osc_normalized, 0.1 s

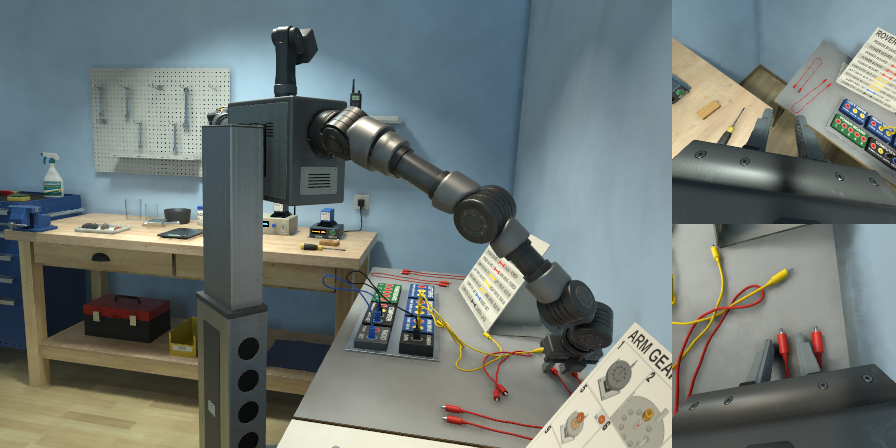R 386 -666 16, 41 50 -76, 78 -63 0, 30. L 474 367 425, 64 -29 -71, -42 -91 0, 32. Base. Camera -670 -1163 513, 61 78 -16, 79 -61 3

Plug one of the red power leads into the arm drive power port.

[0.000, 0.000, 0.000, 0.000, 0.000, 0.000, 0.45, 0.000, 0.000, 0.000, 0.000, 0.000, 0.000, 0.41, 0.000, 0.000, 0.000]
